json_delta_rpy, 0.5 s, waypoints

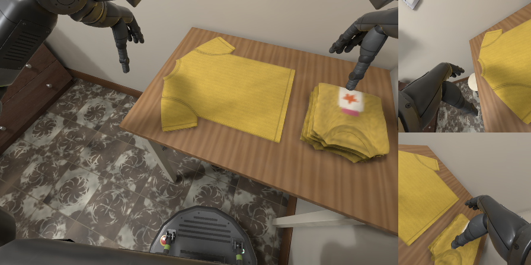R 497 -273 203, -1 1 -100, 100 0 -1, 96, tips 15 -12 123, 21 106 124, 4 106 125, -13 107 122, -28 104 102. L 526 226 183, 0 1 -100, -100 0 0, 96, tips 15 12 123, 21 -106 124, 4 -106 125, -13 -107 122, -28 -104 102. Base. Camera 143 1 476, 48 8 -87, 11 -99 -2

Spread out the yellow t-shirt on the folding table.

{"right": {"position": {"x": -1.7, "y": 7.6, "z": 3.1}, "rotation": {"roll": -0.3, "pitch": -0.3, "yaw": 0.0}}, "left": {"position": {"x": -1.7, "y": 7.4, "z": -0.9}, "rotation": {"roll": -0.3, "pitch": -0.2, "yaw": 0.0}}, "base": {"forward": -22.2, "left": 115.0, "turn_left": -13.1}}
